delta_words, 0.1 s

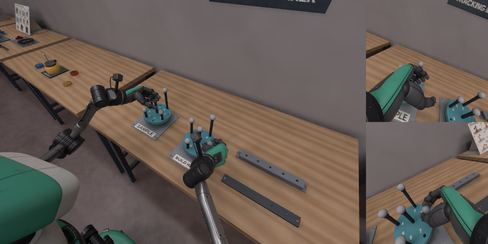R 94 538 405, -17 59 79, 98 0 21, 17, tips 15 30 124, 24 60 125, 6 64 125, -10 43 56, -22 42 51. L -131 453 570, 81 58 -7, -8 -1 -100, 52, tips 15 -14 125, 21 -80 126, 4 -81 125, -12 -81 122, -27 -83 109. Base. Camera 652, -2 71 70, 100 3 0

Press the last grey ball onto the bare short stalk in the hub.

R left 4 up 1 away 5 tipaway 0 close 15t500508498i499497499m501496498r500501500l500500500 L near 1 open 1t500500500i500500500m500501501r500500500 B500500500
